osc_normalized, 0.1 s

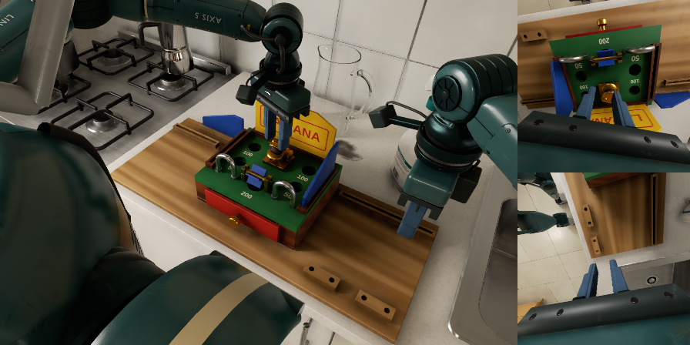R 405 -281 1119, 0 0 -100, 100 0 0, 22. L 501 -7 1082, 1 -1 -100, 35 94 0, 30. Base. Camera 18 -277 1515, 61 39 -69, 55 -83 2

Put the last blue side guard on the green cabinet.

[0.000, 0.000, 0.000, 0.000, 0.000, 0.000, 0.59, 0.039, 0.137, -0.016, 0.001, 0.004, -0.198, 0.45, 0.000, 0.000, 0.000]
